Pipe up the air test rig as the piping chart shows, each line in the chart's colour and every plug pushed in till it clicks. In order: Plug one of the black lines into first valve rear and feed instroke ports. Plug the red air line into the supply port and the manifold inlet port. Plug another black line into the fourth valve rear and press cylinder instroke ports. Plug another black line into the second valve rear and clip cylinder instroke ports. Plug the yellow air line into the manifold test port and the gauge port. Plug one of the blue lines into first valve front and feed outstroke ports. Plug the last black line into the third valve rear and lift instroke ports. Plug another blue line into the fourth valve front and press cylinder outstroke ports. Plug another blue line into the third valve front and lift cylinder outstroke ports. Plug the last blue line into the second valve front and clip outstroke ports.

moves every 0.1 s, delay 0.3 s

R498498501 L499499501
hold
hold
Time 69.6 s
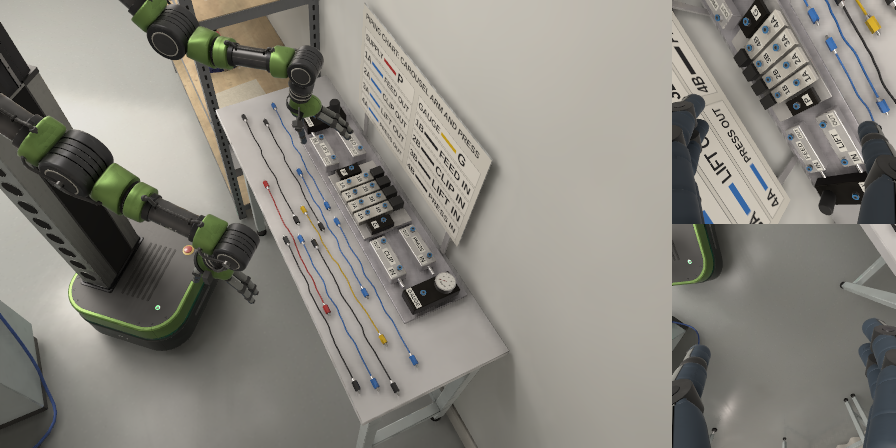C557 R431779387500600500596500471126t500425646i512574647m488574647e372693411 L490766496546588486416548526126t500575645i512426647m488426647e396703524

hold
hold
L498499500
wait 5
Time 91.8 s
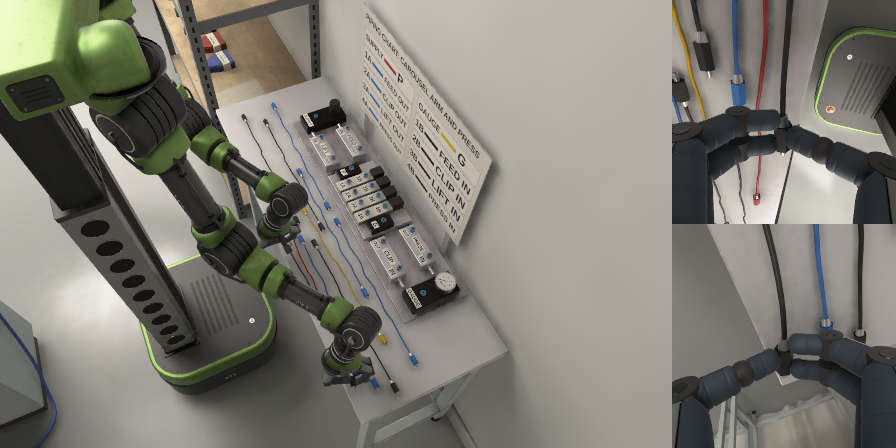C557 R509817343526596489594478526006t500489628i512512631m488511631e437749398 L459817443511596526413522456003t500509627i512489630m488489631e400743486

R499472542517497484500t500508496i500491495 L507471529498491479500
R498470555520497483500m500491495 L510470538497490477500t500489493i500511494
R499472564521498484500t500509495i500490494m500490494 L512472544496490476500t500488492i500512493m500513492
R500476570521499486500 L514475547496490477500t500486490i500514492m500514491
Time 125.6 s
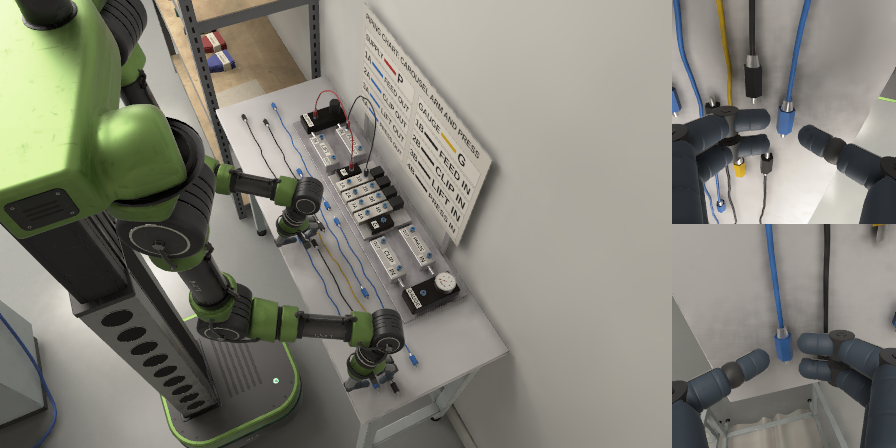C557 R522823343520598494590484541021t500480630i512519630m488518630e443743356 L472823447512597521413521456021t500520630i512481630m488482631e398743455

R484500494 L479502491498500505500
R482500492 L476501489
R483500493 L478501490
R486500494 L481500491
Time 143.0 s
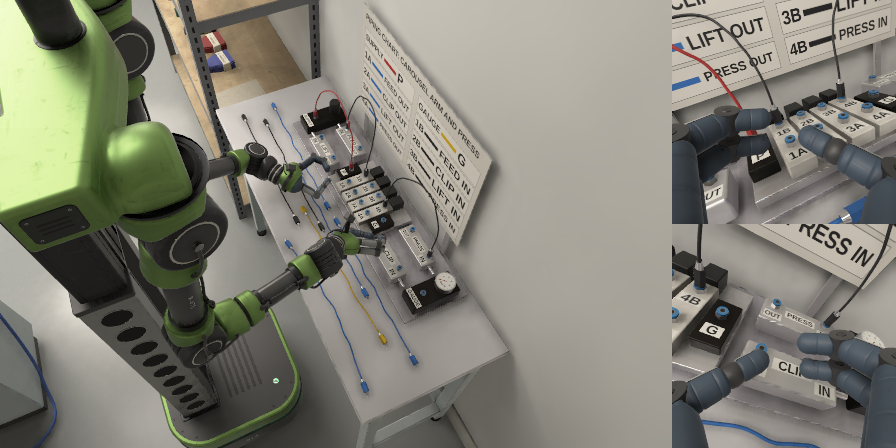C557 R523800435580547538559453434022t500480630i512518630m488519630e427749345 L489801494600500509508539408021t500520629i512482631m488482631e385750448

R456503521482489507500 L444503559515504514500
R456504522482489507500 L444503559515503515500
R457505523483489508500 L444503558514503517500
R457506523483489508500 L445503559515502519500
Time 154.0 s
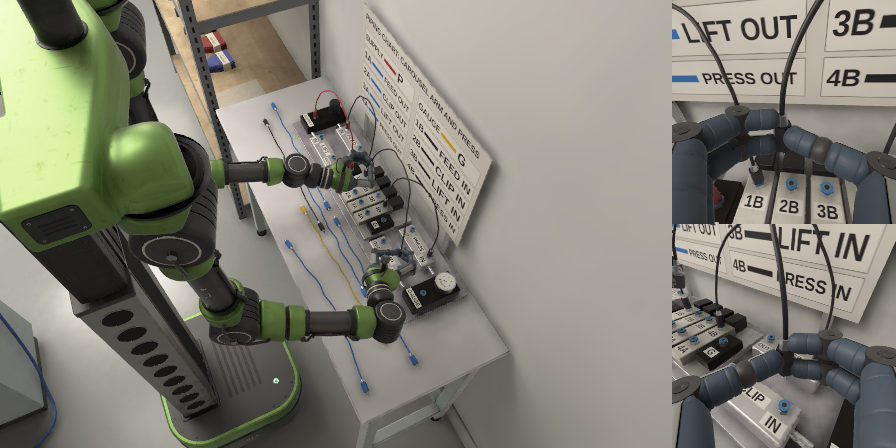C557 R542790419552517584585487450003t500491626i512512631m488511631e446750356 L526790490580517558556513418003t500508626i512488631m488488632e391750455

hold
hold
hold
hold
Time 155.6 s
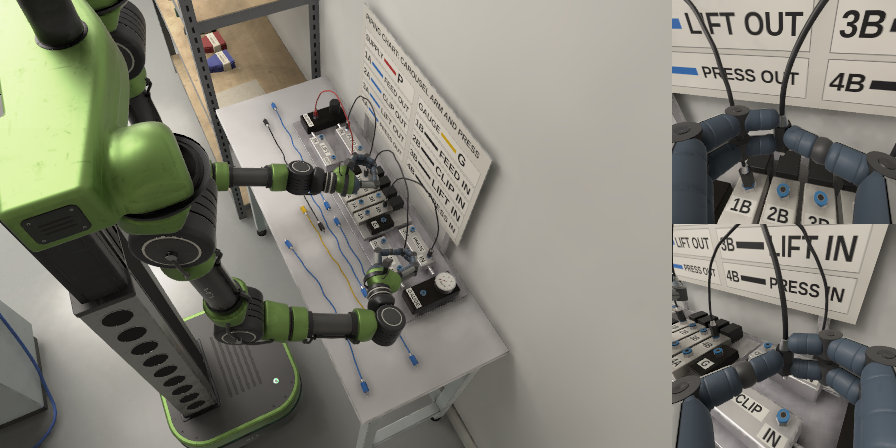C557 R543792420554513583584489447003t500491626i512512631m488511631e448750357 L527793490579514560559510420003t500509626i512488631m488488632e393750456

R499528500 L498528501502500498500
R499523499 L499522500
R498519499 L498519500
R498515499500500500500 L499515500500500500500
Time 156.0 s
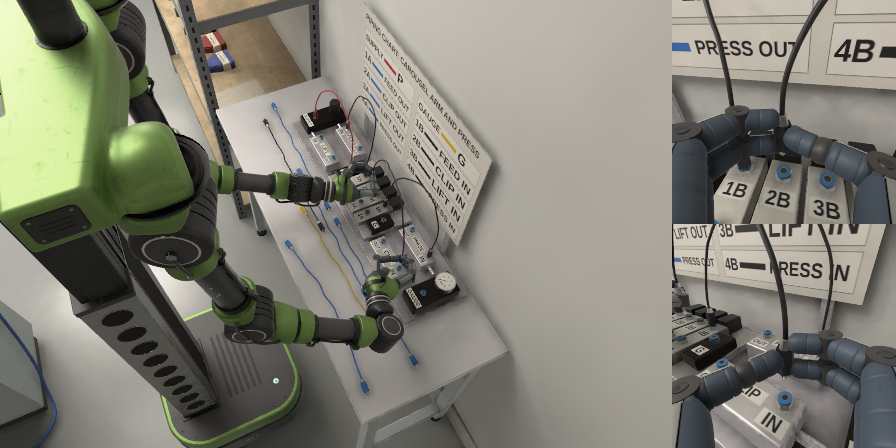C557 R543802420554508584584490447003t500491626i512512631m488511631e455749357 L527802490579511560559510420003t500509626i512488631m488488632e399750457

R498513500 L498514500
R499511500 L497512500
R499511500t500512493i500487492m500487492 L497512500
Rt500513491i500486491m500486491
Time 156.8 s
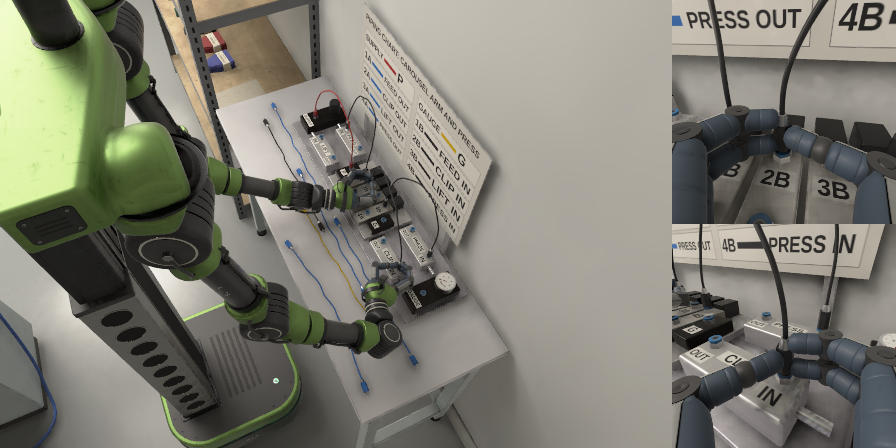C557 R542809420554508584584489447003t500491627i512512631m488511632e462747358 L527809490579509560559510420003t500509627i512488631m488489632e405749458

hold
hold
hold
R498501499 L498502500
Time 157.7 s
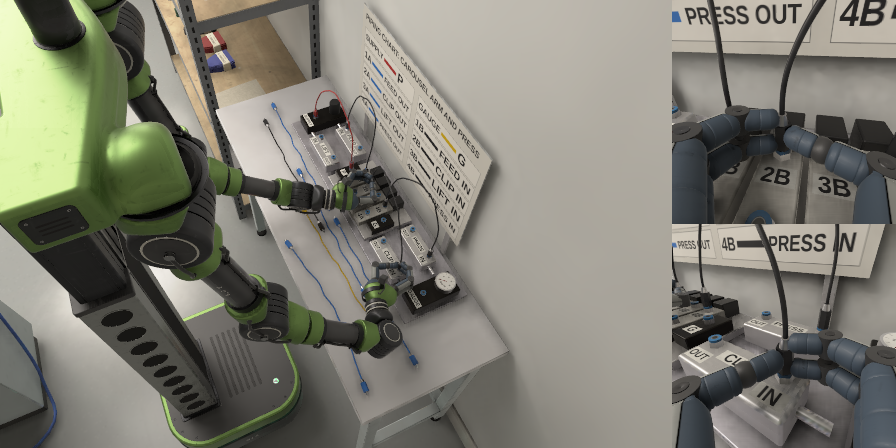C557 R542809420554508584584490447003t500491627i512512631m488511632e460748358 L527809490579510560559510420003t500509627i512488631m488489632e404750458

hold
Rt500513491i500486491m500486491 Lt500487491i500514491m500514491
Rt500504497i500494495m500494495 Lt500496497i500506495m500506495
Rt500494501i500504498m500504498 Lt500507501i500497498m500496498
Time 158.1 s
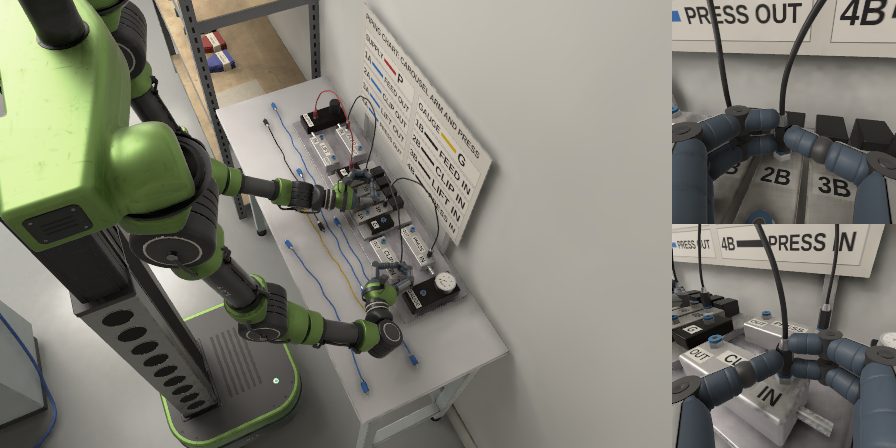C557 R542809420554509584584490447003t500491627i512511631m488511632e460748358 L527809490579510560559510420003t500509627i512488631m488489632e403750458

Rt500490503i500507499m500507499 L499499500t500511503i500493499m500493499
Rt500488503i500508499m500508499 Lt500511503i500492499m500492499
R499500500t500492502i500506500m500506500 Lt500508503i500494501
Rt500497501i500502501m500502500 Lt500503501i500498500m500498500
Lt500500501
Rt500501500 Lt500499499
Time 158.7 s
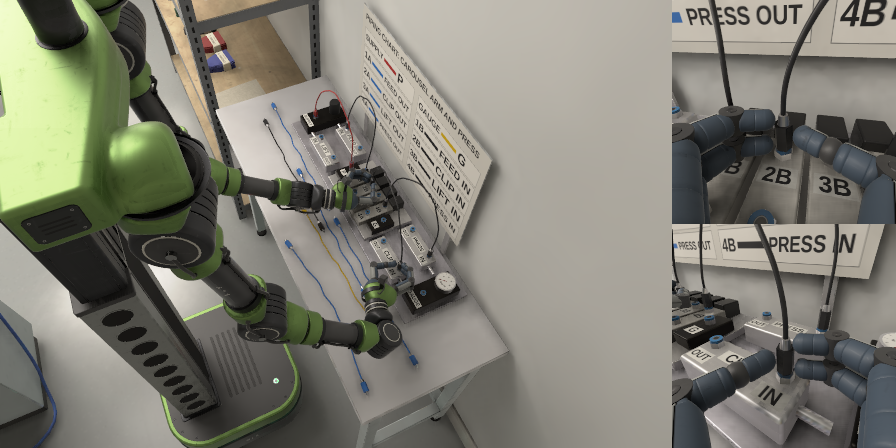C557 R542809419554508584584490447020t500481629i512518630m488518630e460748357 L526809490579510560559510420019t500519629i512482630m488482630e404750458

hold
hold
R499498499 L498498499
R498496498 L497496498
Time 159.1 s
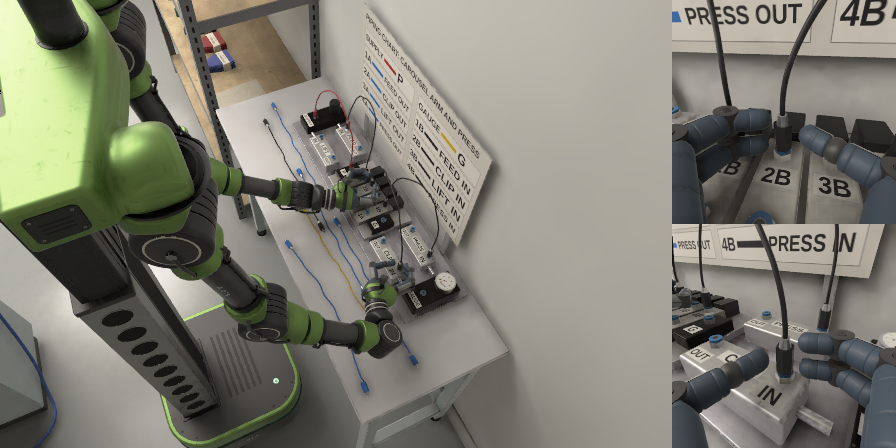C557 R542809420554508584584490447022t500480630i512519631m488519630e460748357 L527809490579510560559510420021t500520629i512481630m488481630e404750458

R496492494 L494492496
R492488490 L489488492
R488485484 L483485489
R487485482 L481485487
R487487483 L482487488
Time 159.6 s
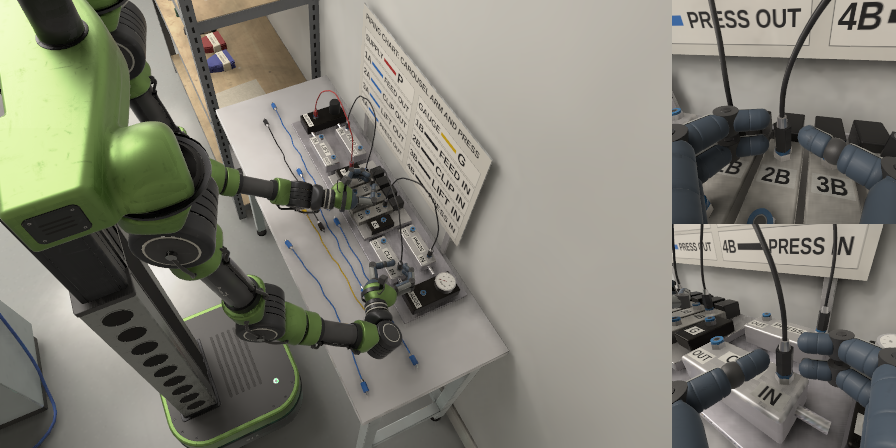C557 R542807418554509584584490447021t500480629i512519631m488519630e457749357 L525807489579510560559510420021t500520629i512481630m488481630e401750457

R491491487 L487491491
L493495495
R498498497
hold
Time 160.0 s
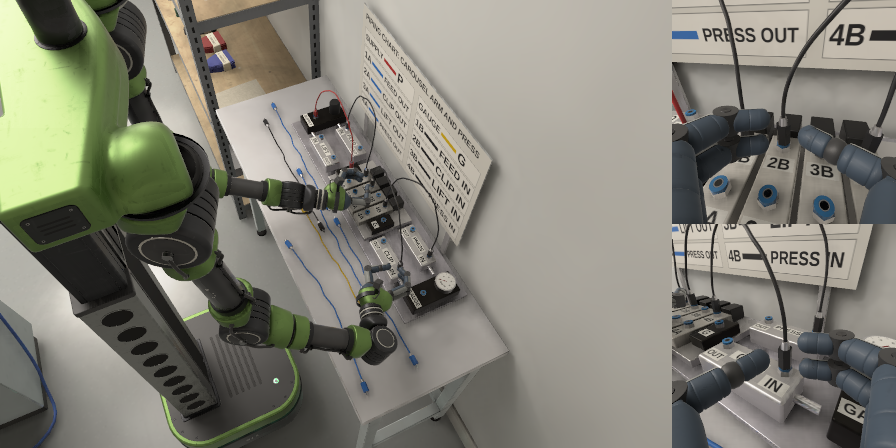C557 R538803413554509584584490447021t500480629i512519631m488519630e450750356 L520803485579510560559510420021t500520629i512481630m488481630e392750456

hold
hold
hold
R499494500e500495500 L499494500e500495500
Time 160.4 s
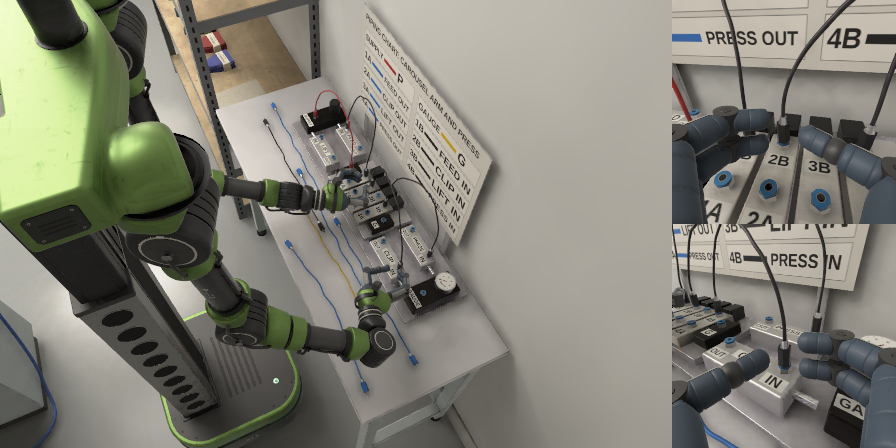C557 R538803412554508584584490447021t500480629i512519631m488519630e449750356 L519803485579510560559510420021t500520629i512481630m488481630e391750456

R499486500e500487500 L499486500e501487500
R499476500e499479500 L499476500e500479500
R499470500e498474500 L499470500e498474500
R498467500e497473500 L499467500e498473500
R498469500e498473500 L499469500e499472500
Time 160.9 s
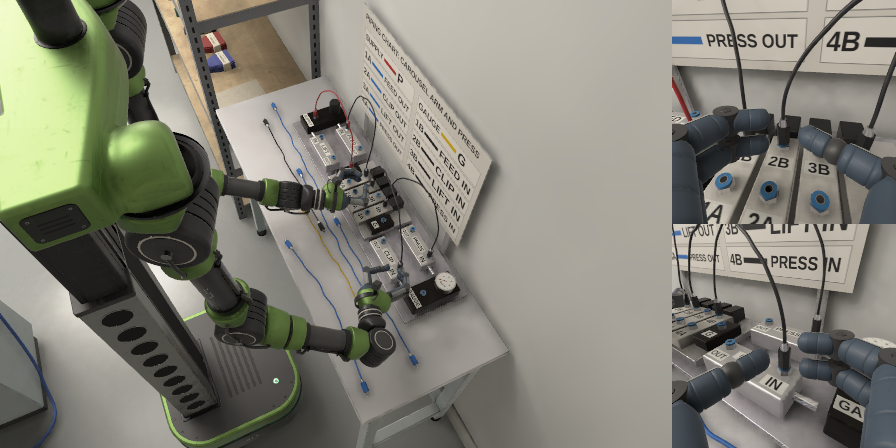C557 R538800412554508584584490447021t500480629i512519631m488519630e449747356 L519800485579510560559510420021t500520629i512481630m488481630e391747456

R499475500e502472500 L499475500e502472500
R499485500e505478500 L499485500e504479501
L499493500
hold
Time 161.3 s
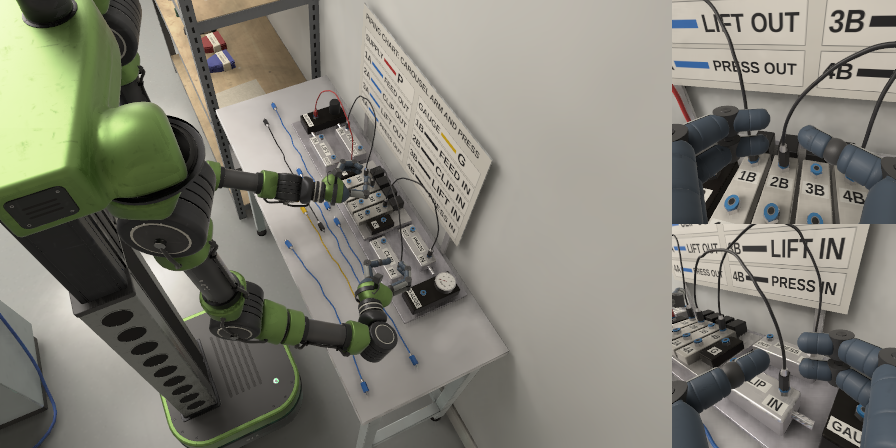C557 R537790412554508584584490447021t500480629i512519631m488519630e448738356 L519790485579510560559510420021t500520629i512481630m488481630e390739455

hold
hold
hold
R496498498497499500500 L495498498502502501500
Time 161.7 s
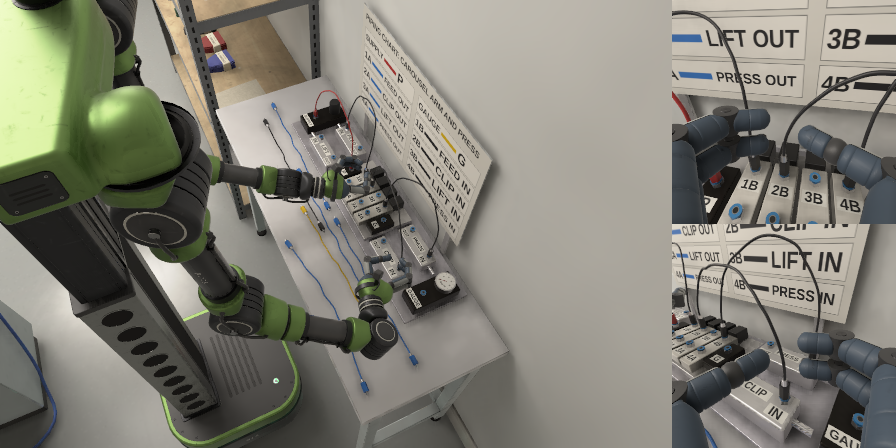C557 R537788412554508584584490447021t500480629i512519631m488519630e449735356 L519788485579510560559510420021t500520629i512481630m488481630e391736456

R493498495492498500500 L491499496504504503500
R488497490485496499500 L482499494509508506500
R483498484479494499500 L474500492513511509500
R481499479473492499500 L466502490516514513500
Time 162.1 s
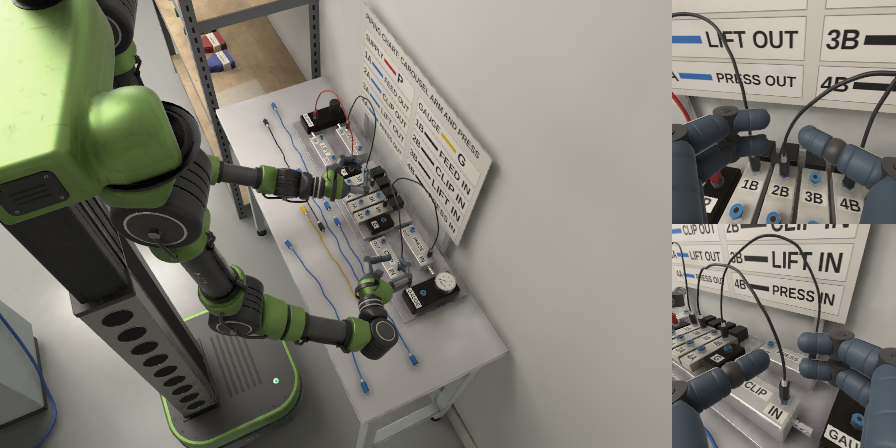C557 R537788412553511584585488448021t500480629i512519631m488519630e448735356 L519788484580510559558512419021t500520629i512481630m488481630e390736455

R481502475470491499500 L462505489518514516500
R485506471468491499500 L459509489519514519500
R488510468468491499500 L458512489519514521500
R491513465467491499500 L458515490519513524500
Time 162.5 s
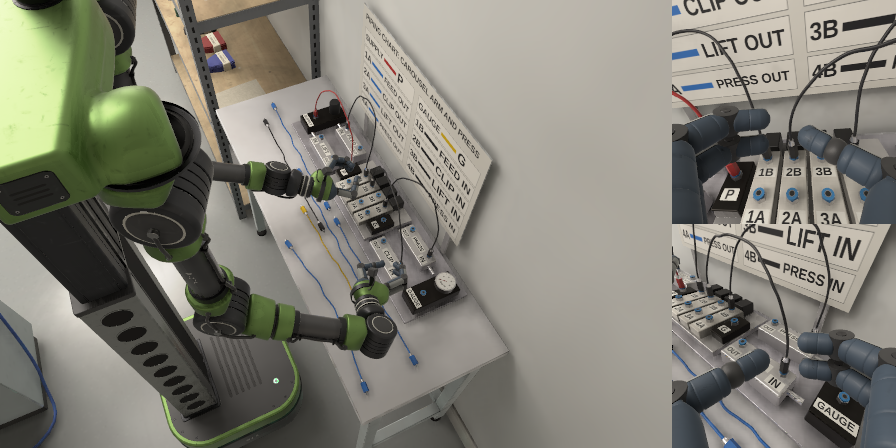C557 R531788406547532582588475460021t500480629i512519631m488519630e440736356 L510788481586512549544531416021t500520629i512481630m488481630e379735453

R493515464467490499500 L458517491518512527500
R496517464467490499500 L459519492517511530500
R498519466468491499500 L461520494515511532500
R500519469469491499500 L464521496513510534500
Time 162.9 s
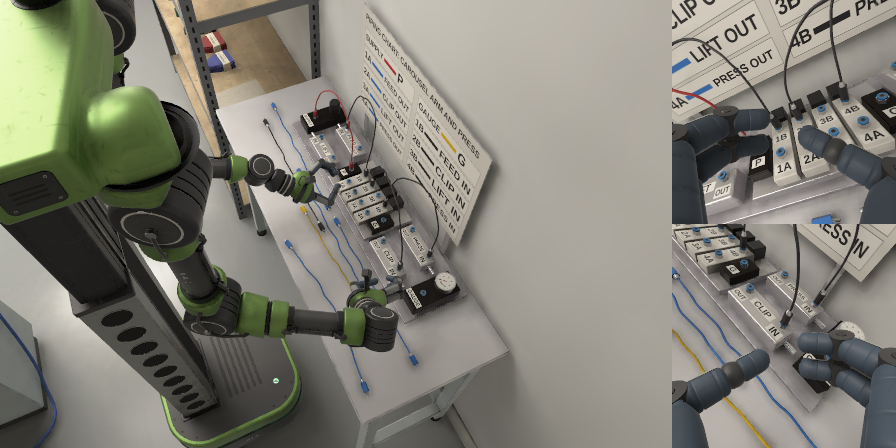C557 R528793395540559570591463480021t500480629i512519631m488519630e437736356 L497793477589524539520556420021t500520629i512481630m488481630e368732449

R500520471471492499500 L468520497512509535500
R501519474472492499500 L472520497510509535500
R501520477473493499500 L477519497509509535500
R502520480474493499500 L480518498507510535500
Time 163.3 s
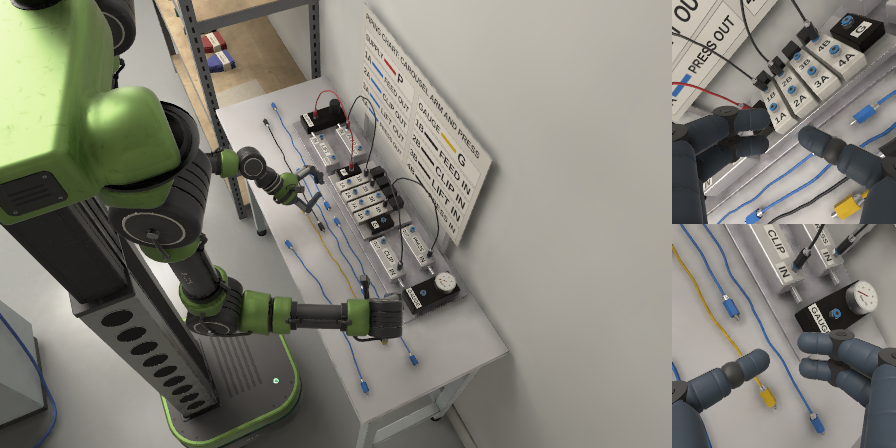C557 R527799384534579550591459503021t500480629i512519631m488519630e439736356 L485800475580549534488569429021t500520629i512481630m488481630e364731449

R502520483475493499500 L484518498506510536500
R502519486476493499500 L487518498504511536500
R501518489477493499500 L490518497503511536500
R500517492478494500500 L493517498502511535500
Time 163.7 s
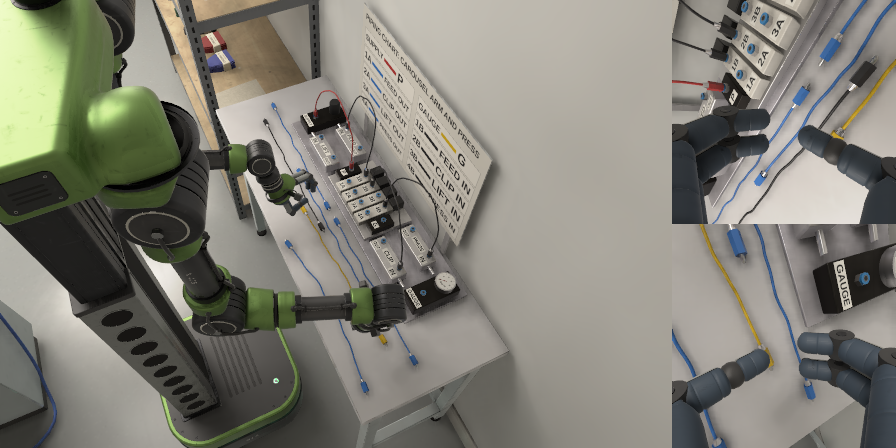C557 R528806377532591528590462522021t500480629i512519631m488519630e441736356 L477807474560573532455564438021t500520629i512481630m488481630e370733452

R500516494479494499500 L496516498502511534500
R501513496482495499500 L498512498501510529500
R500510498486496499500 L499509498500508523500
R499506499 L499505498500505515500
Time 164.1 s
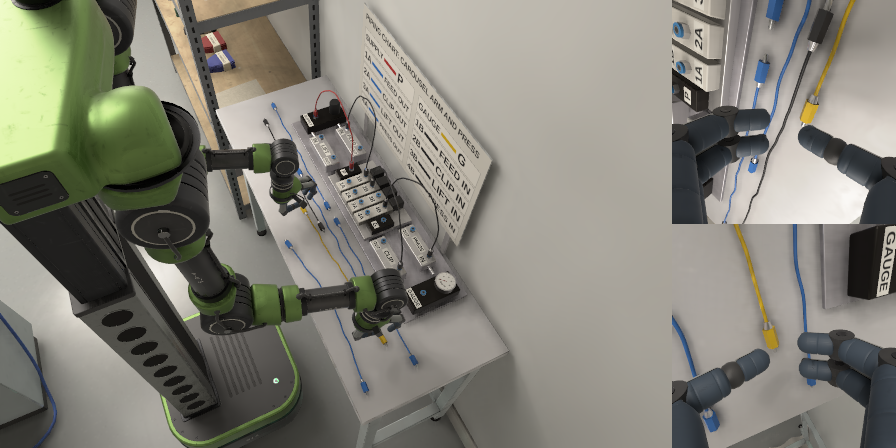C557 R528813373531595507587469537021t500480629i512519631m488519630e444735357 L474813474532590530427543447021t500520629i512481630m488481630e386735455

R498503499496499500500
hold
R499499500
hold
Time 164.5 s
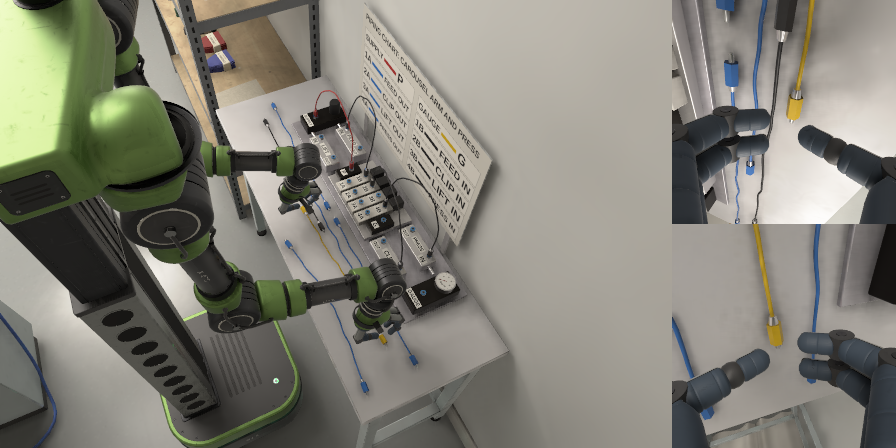C557 R529815372532595497586473544021t500480629i512519631m488519630e446735358 L474815473515595529416527453021t500520629i512481630m488481630e397735456

hold
hold
R501514500499500507500t500502500i500498499m500499500 L501514500494500504500t500499500i500501500m500501500
R502526499498500513500t500502499 L502526501489500508500
R502529499498500513500t500506497i500495498m500496498 L502528501489500508500t500494497i500505498m500505498
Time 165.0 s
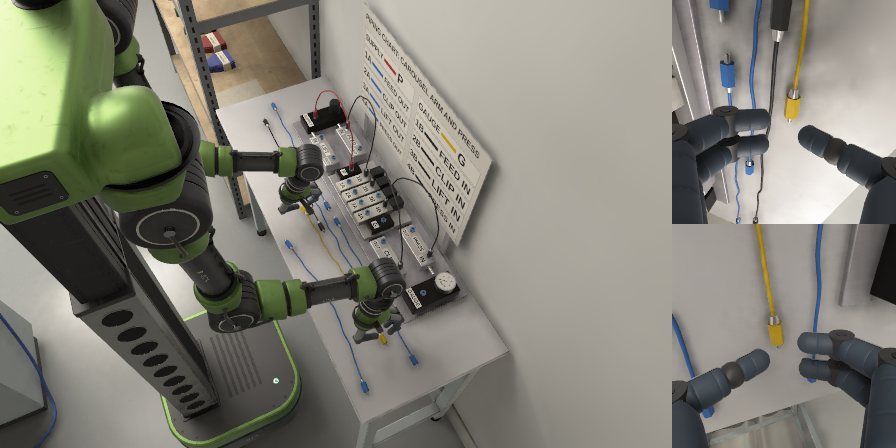C557 R529815372531595496586473544021t500480629i512519631m488519630e446735358 L473816473514595529416527453021t500520629i512481630m488481630e398735456

R502521499t500502499i500498499m500499499 L501521500t500498499i500502499m500502499
R499511499t500505498i500496499m500496499 L494511497t500493497i500505498m500506498
R495504498t500498502i500501501m500500501 L486505493t500500501i500500501m500501501
R494501498 L480502490t500502502m500499501
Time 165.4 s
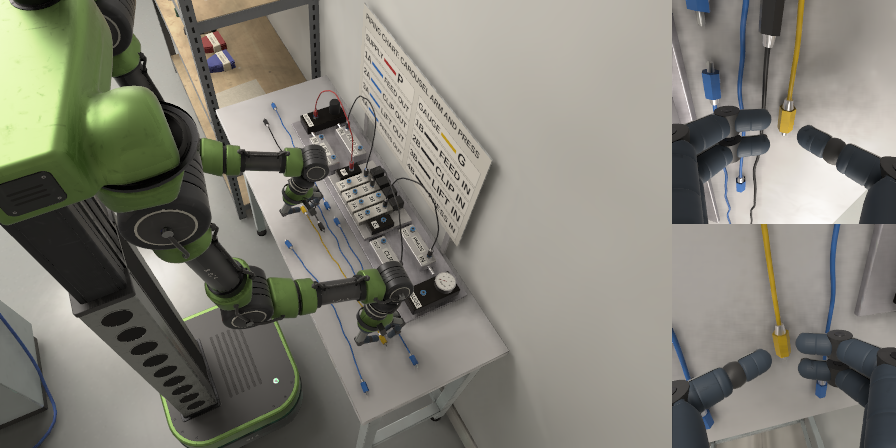C557 R529823372521598495588484545016t500484628i512516630m488517630e456734361 L474823473507598520414516451016t500517628i512483629m488484630e406735458

R494500498 L480501490500500500500i500498502m500497502
R497501500495500503500 L487501492500500505500
R499502502491500506500 L496502496500499510500
R501501503491500506500 L501501498500499510500
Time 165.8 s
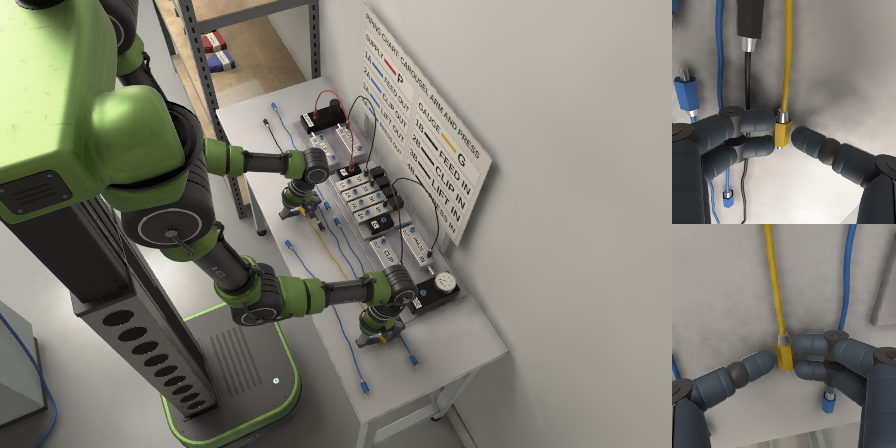C557 R528825371519598495588485545015t500483629i512516630m488516630e456734361 L470825471506598518414515451014t500516628i512485630m488485630e402735457

L501501499500500507500
hold
hold
Lt500501501
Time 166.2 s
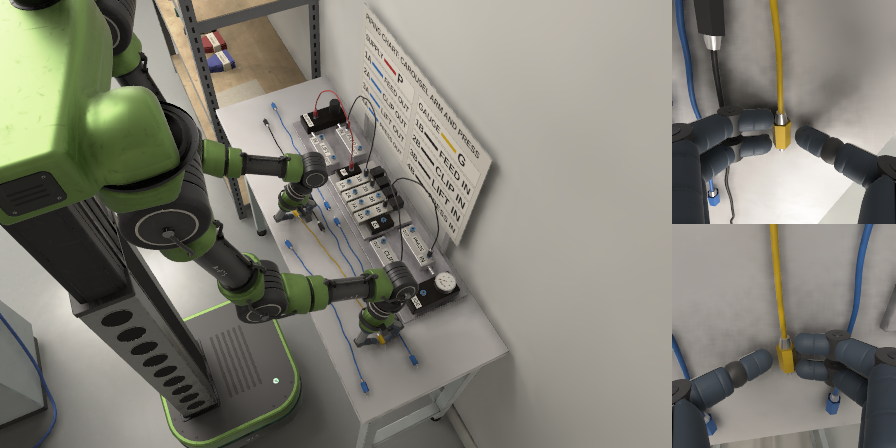C557 R528825372514598487589493545016t500483629i512516630m488516630e462732363 L468825470498598519414508450016t500517629i512484631m488484631e407734458

hold
R499500500
hold
R500501500 L501500501
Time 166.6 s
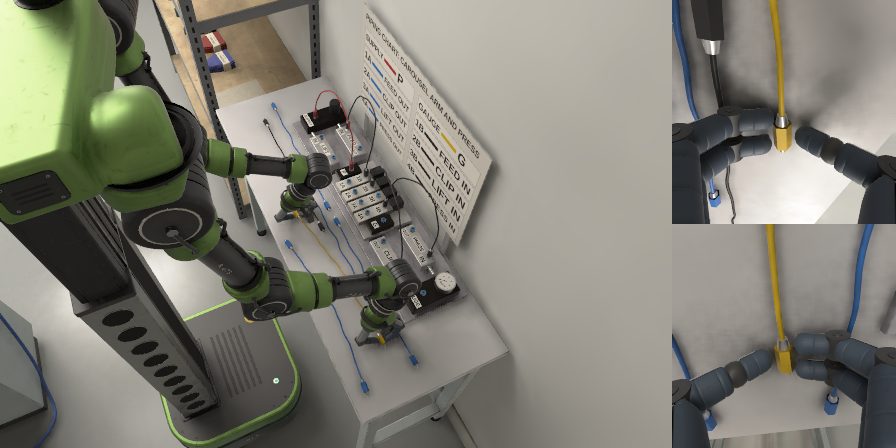C557 R528825372514598486589494545016t500483630i512516630m488516630e462732363 L468825469497598519413506451017t500517629i512484631m488484631e407734458

hold
hold
hold
R500501500t500504500i500496500m500496500 L500501500t500496501i500504500m500504500
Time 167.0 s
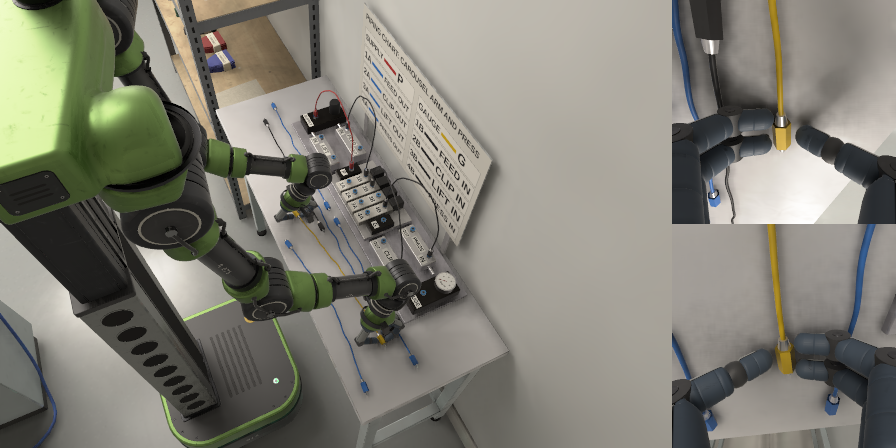C557 R528825372513598486589494545016t500483629i512516630m488516630e462732363 L468825470496598518413506451017t500518629i512484631m488484631e407734458

Rt500505500i500495500 L500502500t500495500i500505500m500505500
R501502501m500495500 L501502500t500495500i500505500m500505500
R501502501t500504500i500495500m500495500 L501503500t500495500i500505500m500505500
Rt500502499i500498499m500498499 Lt500501501i500500499m500505500
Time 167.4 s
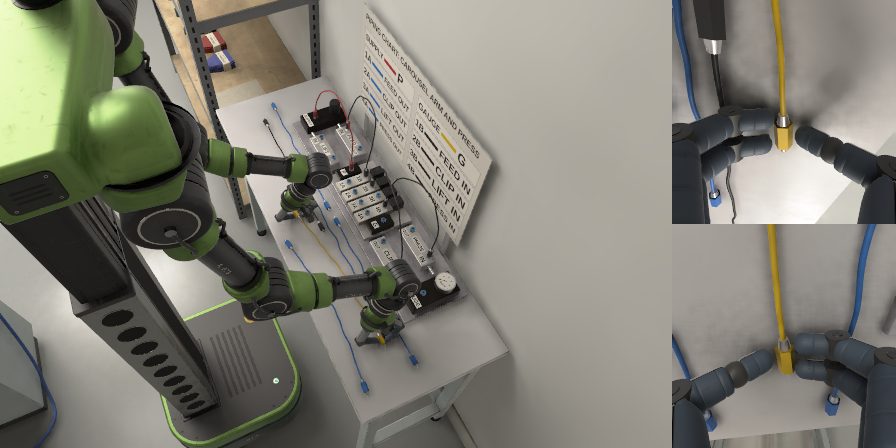C557 R528825372514598486589494545011t500486629i512514631m488514630e462732363 L468825470496598519413506451012t500515629i512486631m488486631e408734458

Lt500499500i500501499m500501499
R500501501501500499500 L501501500t500497498i500503498m500502498
R500497501501500498500t500502499 L500498499501500498500
R499489502503500494500 L501489498503500495500
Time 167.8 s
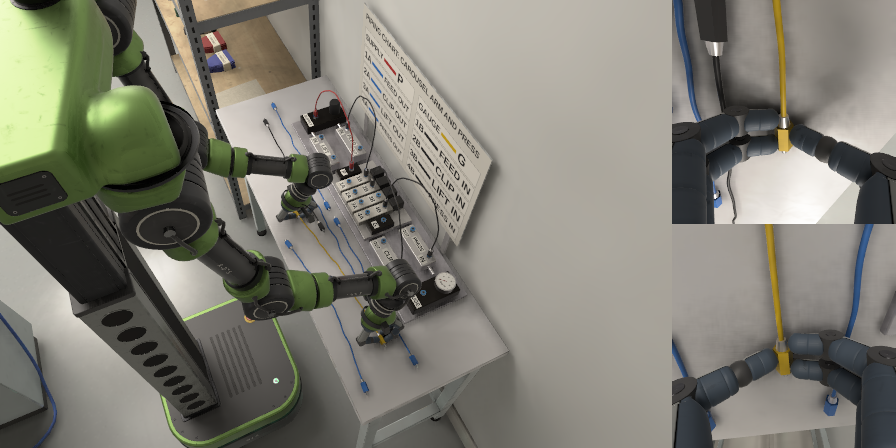C557 R528826372514598486589494545008t500487629i512512630m488512630e463732364 L469825470497598519413506451008t500513629i512487631m488489631e408734458

R497480503505500491500 L500480497505500491500
R495475503506500489500t500503499i500498499m500498499 L500475496506500489500
R495475502505500490500i500497499m500497499 L499476496505500490500
R497483501503500493500t500503499 L499483497504500493500t500496498i500504498m500504498
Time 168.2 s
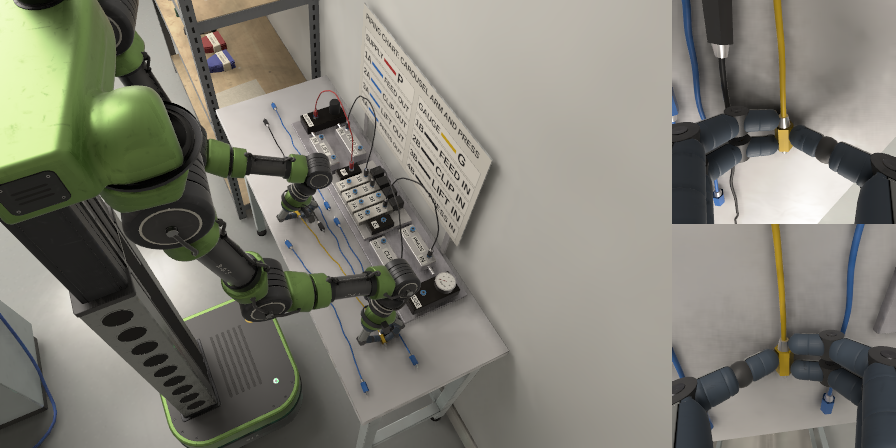C557 R529823373518598489588489545007t500488628i512512630m488512630e458733362 L470823469500598521413511451007t500513629i512488630m488489631e404735457

R499491501t500504498i500496498m500496498 Lt500495498
Rm500495498
Rt500505497i500496498
Rm500494497 Lt500495497i500505498m500505497
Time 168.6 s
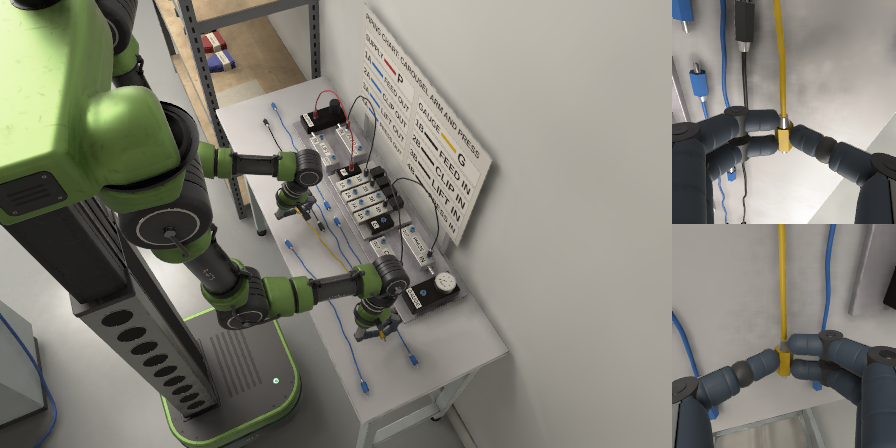C557 R528817373527596493587479545006t500488628i512511630m488512630e450735359 L469817468509596526415521452007t500512629i512488630m488489631e397735456

Rt500506497i500495498 Lt500494497
Rm500493496
Lt500493496i500506497m500506496
R498499500t500506497i500494497m500492495 L498499499
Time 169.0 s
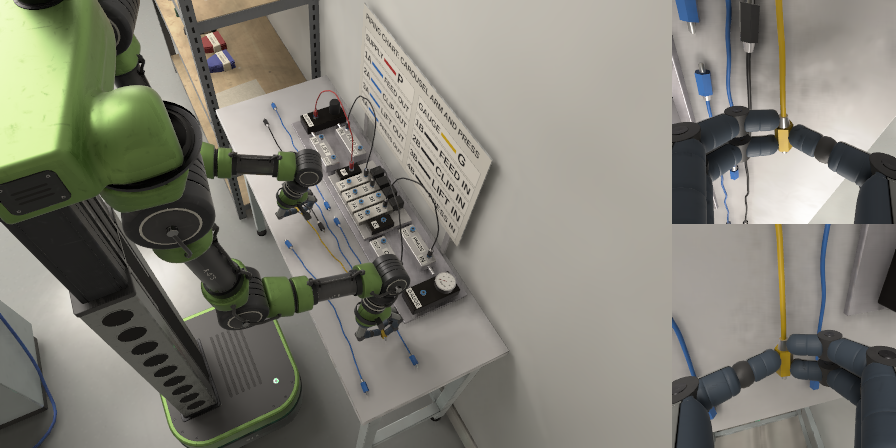C557 R528817374527596493587479545005t500489627i512511630m488511631e450735359 L470817469509596526415521452006t500512628i512488630m488489631e397735456

Rt500507497 Lt500492496i500507497m500507496
hold
Rt500508496i500493496m500491494 Lt500492495i500508496m500508495
R499499499
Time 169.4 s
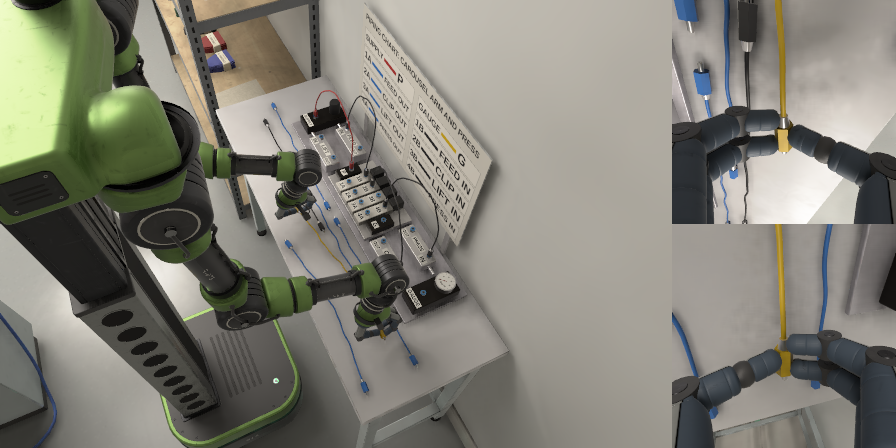C557 R528817373527596493587479545004t500490627i512510630m488511631e449735359 L470817468510596526415521452006t500511628i512489630m488489631e397735456

Ri500491496m500489494 Lt500491495i500509496m500509495
Lt500490494i500509495
R499499500t500509495i500491495m500489493
R499497500502501499500 L499498500499499498500t500489493i500510494m500510494
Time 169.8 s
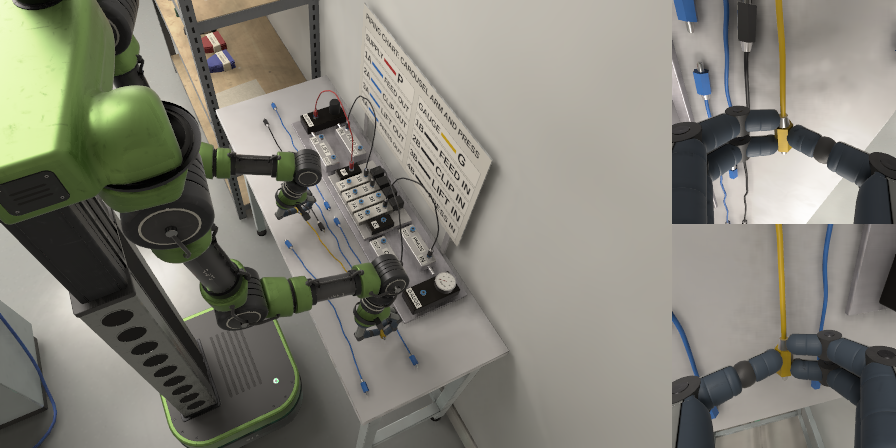C557 R528817373527596493587479545004t500490627i512511630m488512631e449735359 L470817468510596526415521452005t500511628i512489631m488489631e396736456

R499493500506502499500i500491494m500488492 L500494500497498496500
R500486501512503497500 L502486500495496492500
R502478501519504495500 L505478499492495487500t500489493i500511494m500511494
R504471503525506494500 L511470498489493482500
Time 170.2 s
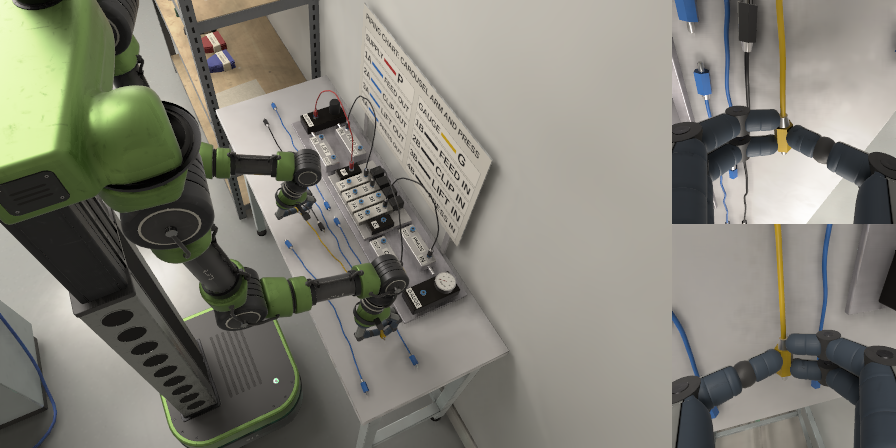C557 R528816373527596495587478543003t500490627i512510631m488511631e448735359 L470816468511596525416522451004t500510627i512489631m488489631e395736456

R507465506529506494500 L517464497486492479500t500488492i500512493m500512493
R510461509532507494500 L525460496485491477500
R513459512533506494500 L532459494485490476500
R517458515534506494500t500510495i500490494m500487491 L539458493485490476500t500487492i500513492m500513492
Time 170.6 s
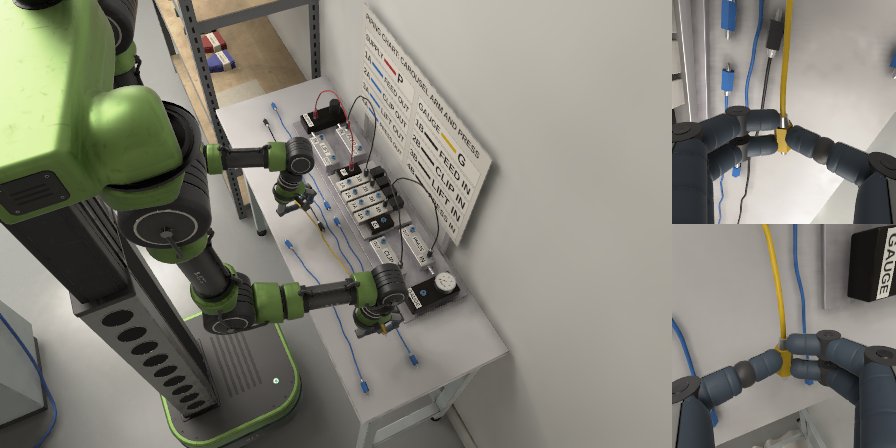C557 R529808375533593516588464531003t500490627i512510631m488511631e443736356 L473808468525595516424530443003t500510626i512489631m488489631e388736455

R520457517534506495500t500509496 L544457492484490475500
R522456520535506496500t500510495m500487490 L550456491483490474500t500487491i500514491m500514491
R523456522535505498500 L553456490483489473500
R524458523535505499500t500511494i500488492m500485489 L556458490483489473500t500486491i500515491m500515491
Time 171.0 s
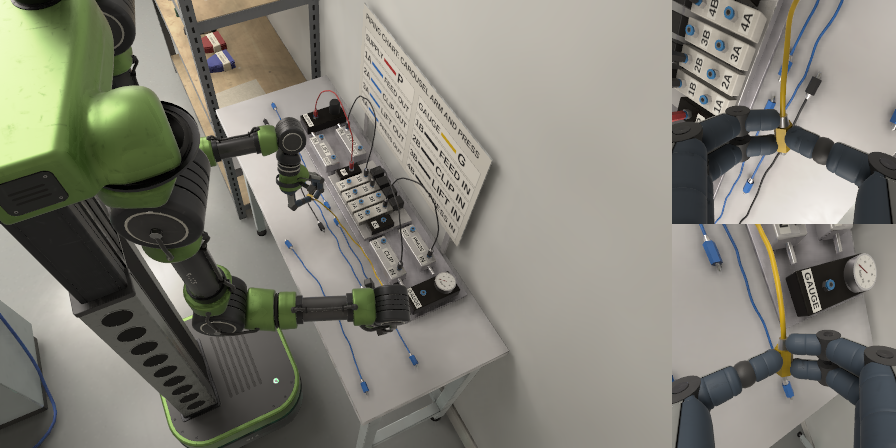C557 R534795380540580545587451509003t500490627i512510631m488511631e441736356 L485795465548588504439537429003t500509626i512489631m488489631e386735454

R526459524534505501500t500513492i500487491m500484488 L558459490483489473500
R526462524534506502500i500486491m500483487 L559462490482489473500
R527464524534506504500 L558464490482489472500
R525468523534506505500 L554469491482489471500
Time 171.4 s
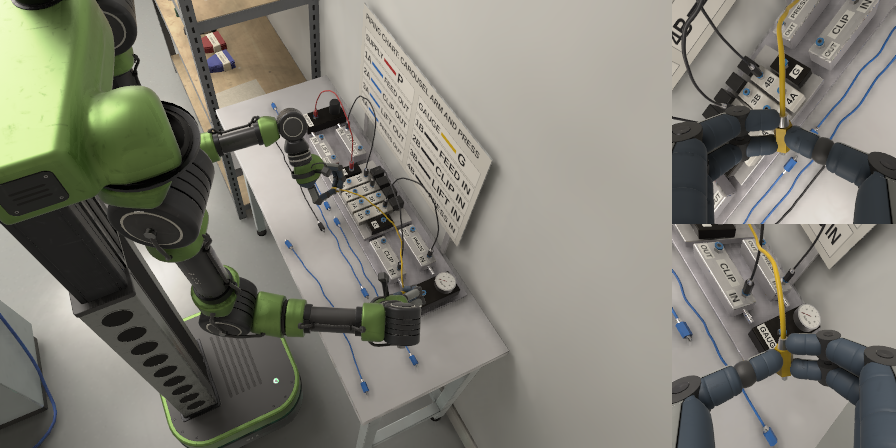C557 R542781388545557569586451485003t500491627i512510631m488511631e447735355 L504781462571570497460537416003t500509626i512489631m488489631e388736455

R524472521533507506500 L549473492482489471500
R520478518532508507500 L542479494482489472500
R517483515530508508500 L534484496483489473500
R513488511526507507500 L525490498485490477500
